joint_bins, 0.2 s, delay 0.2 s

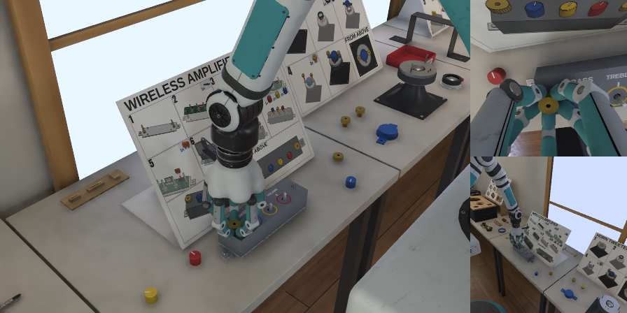R joints -6 33 123 0 23 160, 483 46 861, 0 0 -100, -89 -45 0, 19, tips 0 -18 147, 17 -6 146, 10 14 146, -10 14 146, -17 -5 147. Torso joints 728. Base. Camera 14 549 1505, 55 -60 -58, -73 -68 0

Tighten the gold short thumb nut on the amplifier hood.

128 127 128 128 128 128 6 128 128 128 128 128 128 128 128 128 128 128 128 128 128 128 128 128 128 128
